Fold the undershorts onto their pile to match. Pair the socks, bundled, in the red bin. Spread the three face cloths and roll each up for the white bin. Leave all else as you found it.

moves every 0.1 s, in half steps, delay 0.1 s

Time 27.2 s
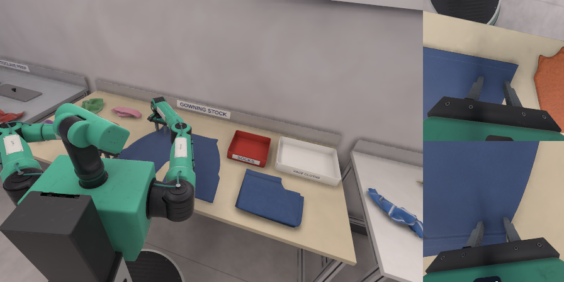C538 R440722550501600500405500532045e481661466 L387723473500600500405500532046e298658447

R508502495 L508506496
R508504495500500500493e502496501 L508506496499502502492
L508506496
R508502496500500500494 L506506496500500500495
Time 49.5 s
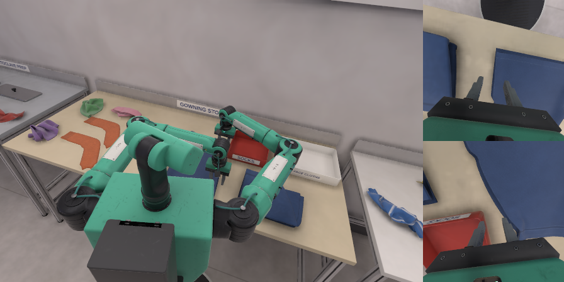C538 R538703500500600500405500532039e599650429 L525706433500600500404500527047e434646453

R498494493 L405486550500460500504
R501494492 L414486547500460500500
R501496492 L419486545500460500500
R500496494 L427488541500460500500
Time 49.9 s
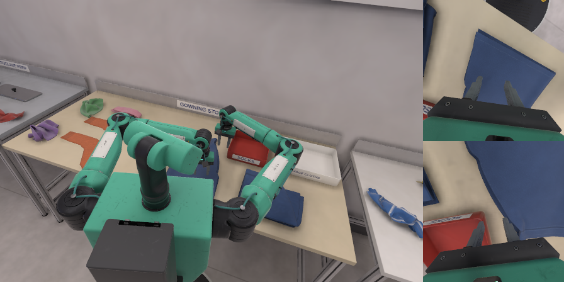C538 R538702499500600500405500532042e600649428 L503703445501600500400501494051e408644455

R498496493500500500503 L432492539500460500504
R499496491 L442494536499460502500
R499498491 L451494535499456502500
R499498491500504500500 L460496532500444500500
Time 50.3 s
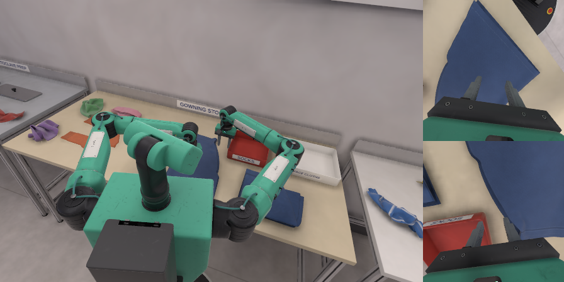C538 R538702498500600500405500532045e600649428 L491701453500600500405500469055e398644454

R496498492500508500504 L465498530500432500504e469490493
R495498490500508500500e497496503 L470498529500426500500
R495496490500508500500e501492498 L471498527500424500500
R495496490500510500500 L473498526500424500500
